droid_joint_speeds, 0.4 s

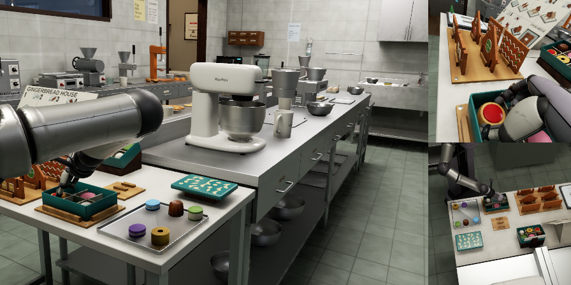R joints 102 49 52 96 111 14 -155, 549 -81 38, -10 50 -86, 97 26 3, 23, tips 12 14 104, 13 62 105, 5 38 56, -8 35 50. Torso joints 790. Base. Camera -407 -485 441, 97 -2 -25, -1 -100 4

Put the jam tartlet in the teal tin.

[-0.01, 0.00, 0.00, -0.01, 0.00, -0.01, 0.00, 0.90, -0.001, -0.008, 0.002, -0.001, 0.007, 0.002, 0.000, 0.000, 0.000, 0.000, 0.000, 0.000, 0.000, 0.000, 0.000, 0.000]
